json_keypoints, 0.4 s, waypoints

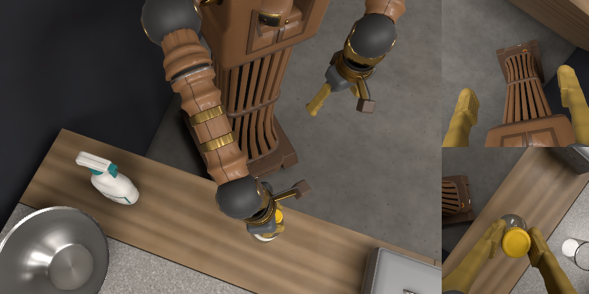R 601 -272 241, 15 37 -92, 92 -39 -1, 25. L 429 -37 280, 0 0 -100, 0 -100 0, 100. Camera 681 -442 970, -34 17 -93, 42 91 1
{"right": {"points": [582.8, -316.7, 351.1, 580.1, -263.1, 241.4, 621.5, -280.5, 241.0]}, "left": {"points": [429.5, -36.9, 400.5, 429.3, -96.5, 280.3, 429.3, 23.5, 280.7]}}

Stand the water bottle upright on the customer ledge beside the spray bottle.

{"right": {"points": [571.6, -352.6, 350.8, 564.7, -303.2, 241.2, 584.9, -304.6, 241.2]}, "left": {"points": [429.2, -36.2, 400.4, 429.1, -95.9, 280.3, 429.2, 24.1, 280.5]}}
